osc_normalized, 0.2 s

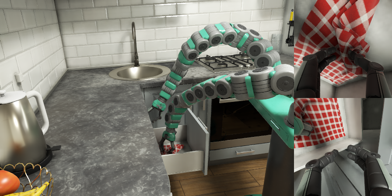R 740 -307 632, 52 11 -85, 85 7 52, 22, tips 0 -20 146, 12 19 146, -12 19 147. L 644 -221 440, 22 9 -97, -79 60 -12, 34, tips 0 26 146, 12 -25 147, -12 -25 147. Camera 598 1085 1324, 11 -93 -36, -99 -9 -6

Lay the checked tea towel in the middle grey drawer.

[0.000, 0.000, 0.000, 0.000, 0.000, 0.000, 0.64, 0.000, 0.000, 0.000, 0.000, 0.000, 0.000, 0.000, 0.000, 0.000, 0.000, 0.000, 0.000, 0.000, 0.000, 0.000, 0.43, 0.000, 0.006, -0.003, 0.000, 0.000, 0.000, 0.000, 0.000, 0.000]
